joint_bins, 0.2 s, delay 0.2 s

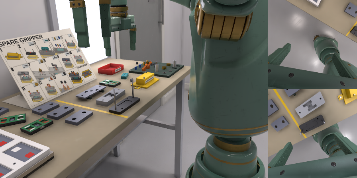R joints 119 20 -98 109 -104 100 -93, 408 -35 214, 0 0 -100, -51 -86 0, 110. L joints 16 131 11 125 162 -95 62, 338 334 323, 0 0 -100, 0 -100 0, 110. Torso joints 286. Base. Camera 118 826 400, 26 -90 -35, -96 -26 -4

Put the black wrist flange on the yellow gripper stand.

108 125 122 127 109 121 198 255 128 128 128 128 128 128 128 255 128 128 128 128
